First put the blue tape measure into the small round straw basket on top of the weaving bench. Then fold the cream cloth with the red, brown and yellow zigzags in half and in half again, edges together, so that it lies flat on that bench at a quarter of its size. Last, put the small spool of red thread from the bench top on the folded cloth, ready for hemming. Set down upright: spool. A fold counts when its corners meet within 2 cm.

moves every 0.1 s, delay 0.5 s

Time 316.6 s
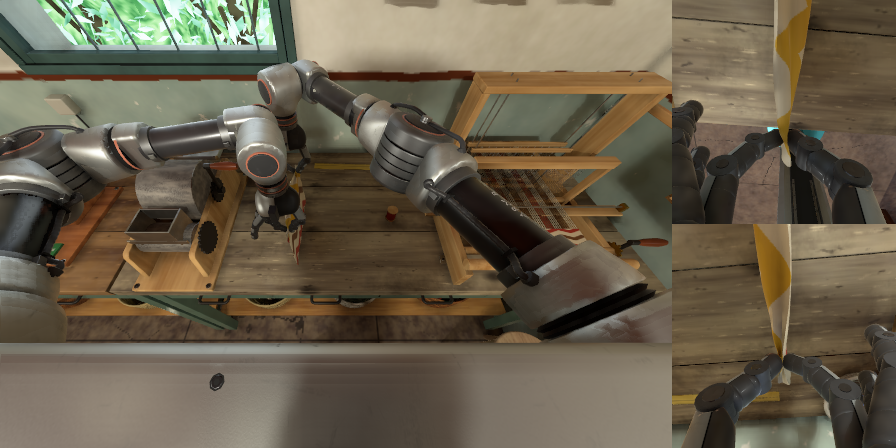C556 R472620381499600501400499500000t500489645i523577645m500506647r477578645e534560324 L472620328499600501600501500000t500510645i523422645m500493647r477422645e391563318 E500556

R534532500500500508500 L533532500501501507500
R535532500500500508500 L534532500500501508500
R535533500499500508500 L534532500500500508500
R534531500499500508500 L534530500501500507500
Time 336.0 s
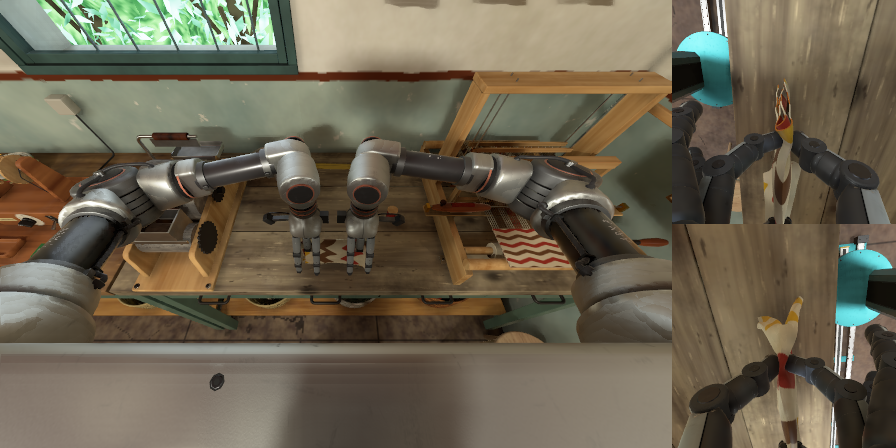C556 R517635326499600500498500400000t500489643i523578645m500507644r477584643e600578320 L484634325500600500502500600000t500511643i523422645m500494644r477416643e402582319 E500556

R500516528490500500500 L501515528490500500500
R501517532489500500500 L501517531489500500500
R502518534488500501500 L501518533488500500500
R502521534489500501500 L501521533488500500500
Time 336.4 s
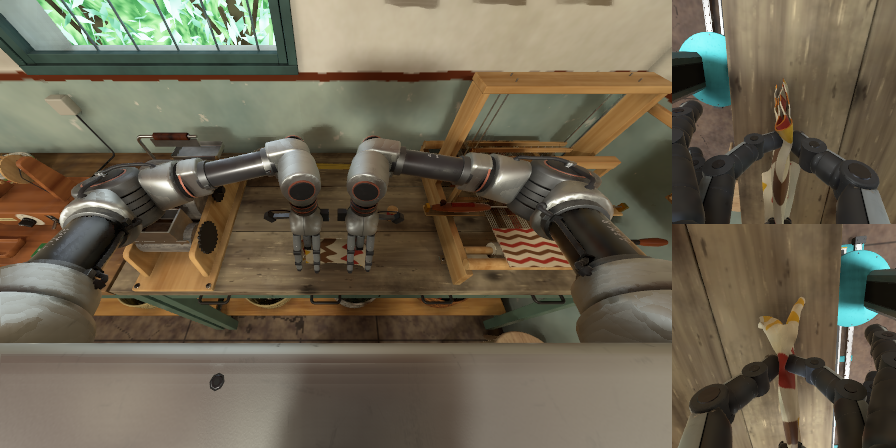C556 R517636328499600497498497400000t500489643i523578645m500507644r477584643e600578321 L484636328500600497502503600000t500511643i523422645m500494644r477416643e402582319 E500556

R501525533489500500500 L500525533489500500500
R500526530490500500500 L500526531491500500500
R499525526492500500500 L501524528492500501500
R500523522495500500500 L501522523495500501500
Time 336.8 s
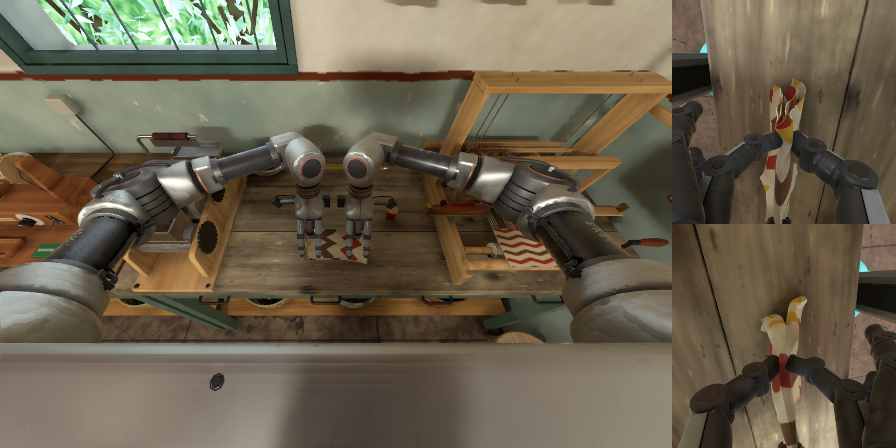C556 R517643341499598480498479402000t500489643i523578645m500507644r477584643e595581321 L485643341499598480502520598000t500511643i523422645m500494644r477416643e407584320 E500556

R501520519498500500500 L501519519498500500500
R500517517500500500500 L501517516
R500514514500500499500 L500514514500500500500
R500509508500500499500 L500508508
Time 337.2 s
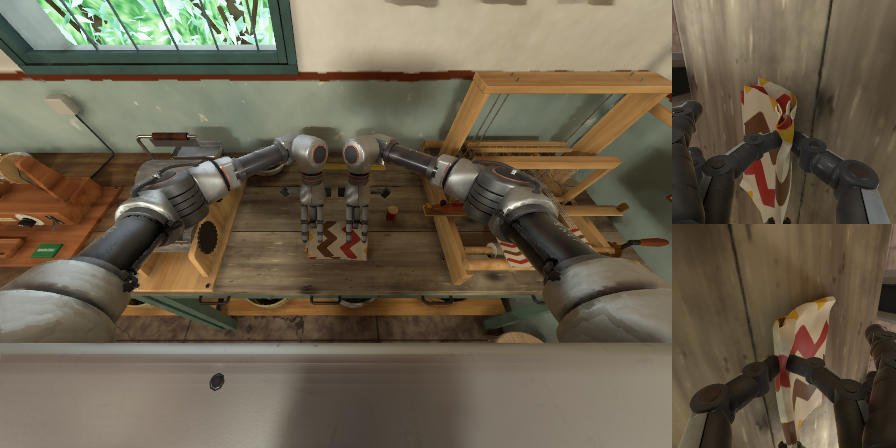C556 R518654354499593462498462407000t500490643i523578645m500507644r477584643e582585322 L485653354499593462502538593000t500511643i523422645m500493644r477416643e421587322 E500556

L500503503
hold
hold
hold
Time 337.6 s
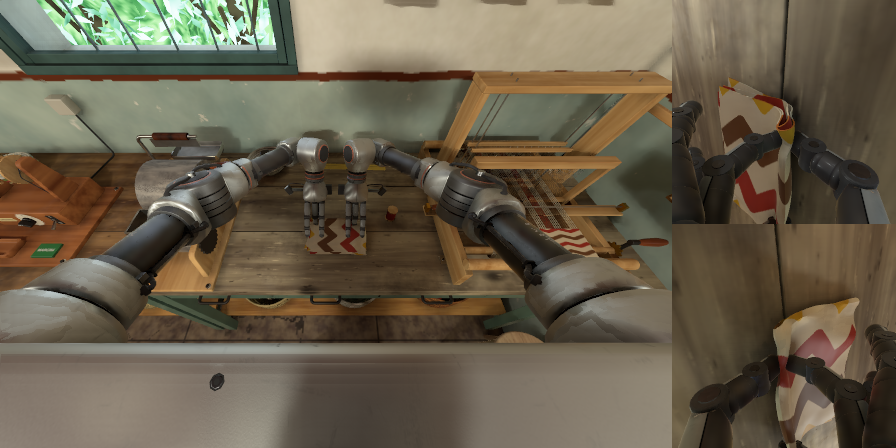C556 R518662362498590457498457410000t500490643i523578645m500507644r477584643e568587323 L485662362499591458501542591000t500511643i523422645m500493644r477416643e435588323 E500556

Rt500509496i500506497m500485492r500508495 Lt500491496i500494497m500515492r500492495
Rt500498500i500516490m500500499r500514490 Lt500501500i500486492m500500499r500486490
Rt500491502i500518489m500510502r500513491 Lt500509502i500481489m500489502r500487491
Rt500489502m500512502r500513489 Lt500510502i500485490m500487502r500486489
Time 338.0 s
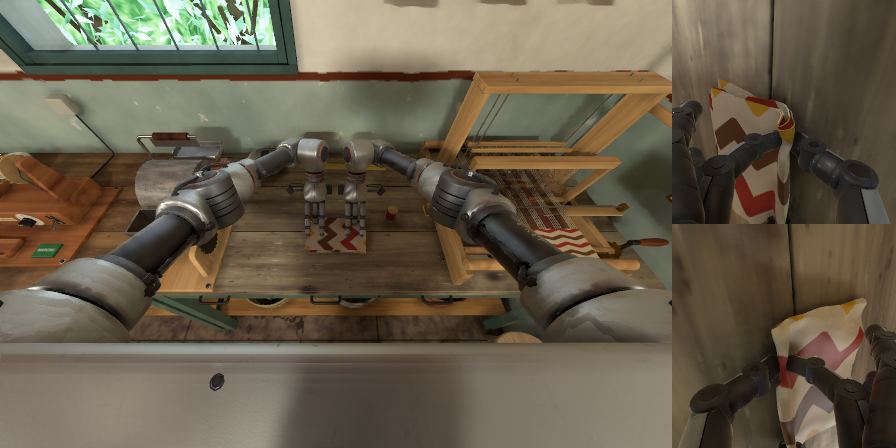C556 R518664364499590457498457410000t500490643i523578645m500507644r477584643e564587323 L485663364499591458501542591000t500511643i523422645m500493644r477416643e439588323 E500556

Rt500489502i500511492m500512502r500509492 Lt500510502i500489492m500487503
Rt500494501i500508494m500506501r500506495 Lt500505501i500492494m500494501
Rt500498501i500506495
Rr500501499
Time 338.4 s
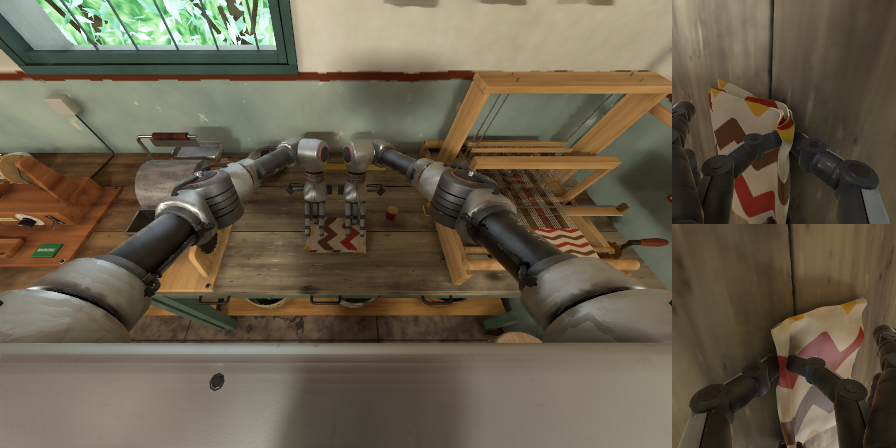C556 R518664364499591458498458409001t500489643i523586641m500508644r477592638e564587323 L485663364499591458501542591001t500512643i523414641m500493644r477409638e439588323 E500556

Ri500501499
R500500500
hold
hold
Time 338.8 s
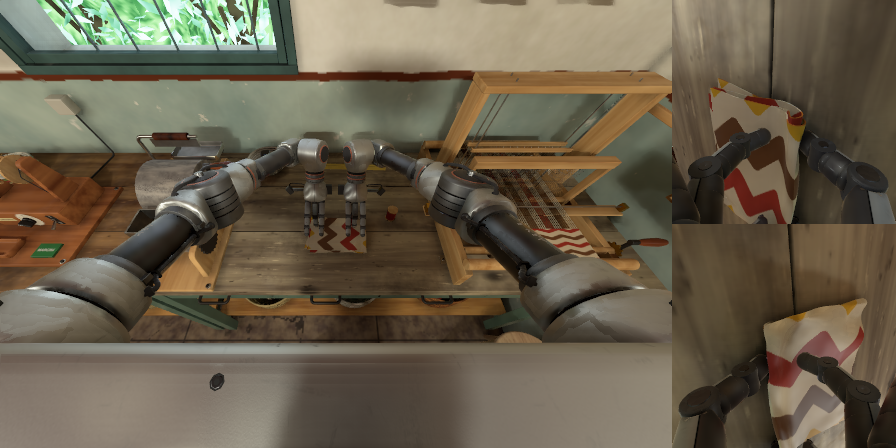C556 R518664364499591458498458409023t500479645i523601631m500519646r477602629e564587323 L485663364499591458501542591023t500521645i523399630m500480647r477398630e439588323 E500556

R500495508503500500500r500503498 L500499504504500500500
R501489516505500500500 L500499508508500500500
R501483518507500500500r500504496 L499500510511500500500
R501479515508500500500r500502498 L499501510513500500500
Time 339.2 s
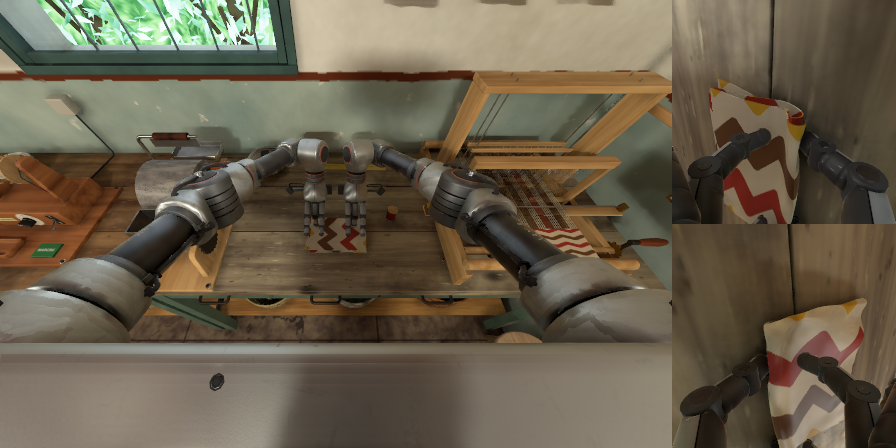C556 R518664364499591458498458409022t500479645i523602629m500520646r477599632e564587323 L485663364499591458501542591023t500521645i523397629m500481647r477397629e439588323 E500556

R504474507509500500500 L499500508513500500500
R507470499510500500500 L500500507511500499500
R507473495508500500500 L500500506507500499500
R505480495505500500500 L499501506504500500500
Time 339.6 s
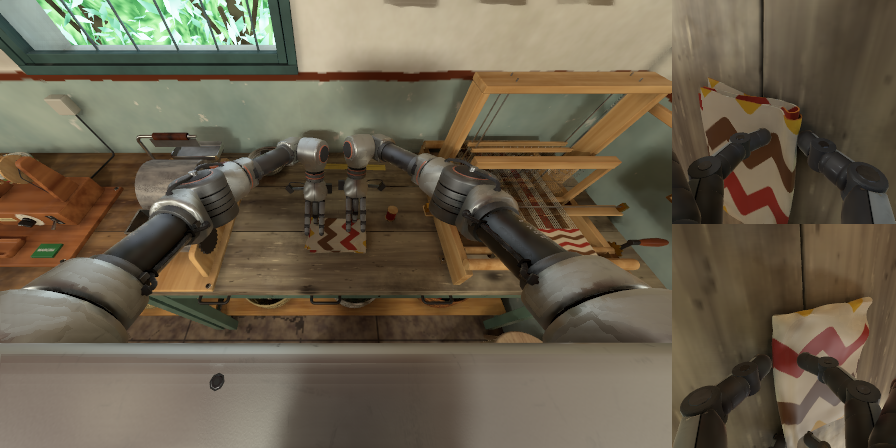C556 R518660368499593462498462407022t500479645i523602629m500520646r477601631e564585324 L485663366499594465501535594023t500521645i523397629m500481647r477397629e437587324 E500556

R502490498 L498501508
L498501508501500500500
hold
hold
